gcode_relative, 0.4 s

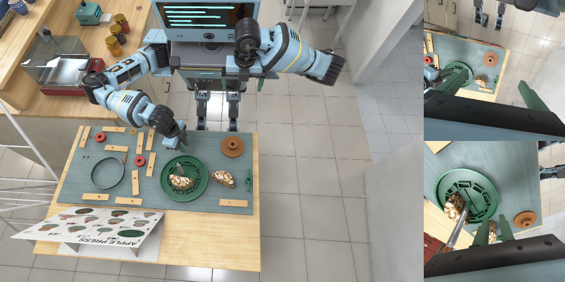R 480 -98 167, 6 25 -97, -98 21 0, 22. L 344 123 396, 0 0 -100, 0 100 0, 110. Base. Camera 893 87 1051, -45 -7 -89, -8 100 -4

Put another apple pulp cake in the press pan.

T1 G91 G1 X43.8 Y89.0 Z-12.9 A0.0 B0.2 C-6.0 S62.2
